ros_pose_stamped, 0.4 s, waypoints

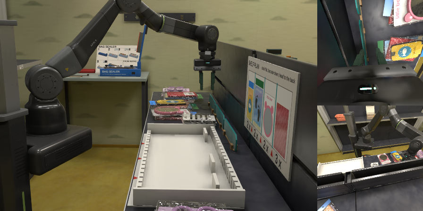R 530 -474 98, 1 -2 -100, -38 92 -3, 35. Base. Camera -909 -870 342, 90 39 -22, 40 -92 0
pose: {position: {x: 0.5297, y: -0.4736, z: 0.0984}, orientation: {x: -0.193, y: 0.981, z: -0.013, w: 0.002}}
gripper: {position: 0.0349}
base: {forward: 0.0000, left: 0.0000, turn_left: 0.000}

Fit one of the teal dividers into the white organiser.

pose: {position: {x: 0.5566, y: -0.4868, z: 0.0655}, orientation: {x: -0.193, y: 0.980, z: -0.049, w: 0.011}}
gripper: {position: 0.0259}
